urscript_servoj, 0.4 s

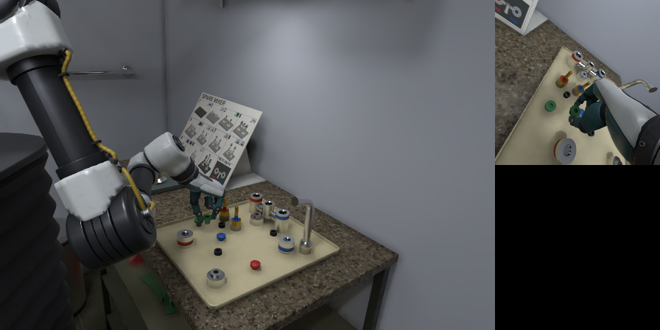R joints -22 26 114 -12 -79 76, 300 -425 60, 1 -1 -100, 47 -88 1, 10, tips 15 29 124, 15 64 126, 6 44 64, -10 41 57, -21 40 52. Torso joints 460. Base. Camera -500 -508 512, 93 -2 -36, 0 -100 5
servoj([-0.3785, 0.4602, 1.9869, -0.2108, -1.3862, 1.3277])
rq_move(229)
set_thumb([0.015, 0.029, 0.124])
set_index([0.015, 0.064, 0.126])
set_middle([0.006, 0.044, 0.064])
set_ring([-0.010, 0.041, 0.057])
set_little([-0.021, 0.040, 0.052])
set_torso([0.460])
set_base([0.000, 0.000, 0.0000])

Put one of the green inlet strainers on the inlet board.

servoj([-0.1368, 0.3329, 1.9733, -0.1951, -1.4333, 0.9439])
rq_move(255)
set_thumb([0.016, 0.038, 0.122])
set_index([0.016, 0.054, 0.123])
set_middle([0.006, 0.045, 0.063])
set_ring([-0.011, 0.042, 0.056])
set_little([-0.021, 0.041, 0.051])
set_base([0.000, 0.000, 0.0006])
